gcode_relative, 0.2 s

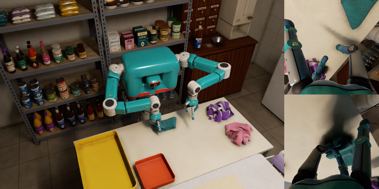R 393 -71 48, 0 6 -100, -9 99 6, 1, tips 0 -5 124, 85 0 118, 0 10 124, -76 0 122. L 399 190 116, 0 0 -100, -26 -97 0, 34, tips 0 24 123, 97 0 108, 0 -23 123, -95 0 110. Base. Camera 1488 -460 1307, -74 20 -64, 28 96 -2

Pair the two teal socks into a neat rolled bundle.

T1 G91 G1 X0.0 Y6.7 Z10.3 A-1.7 B0.1 C0.0 S0.0
T2 G91 G1 X0.0 Y0.0 Z0.0 A0.0 B0.0 C0.0 S34.0
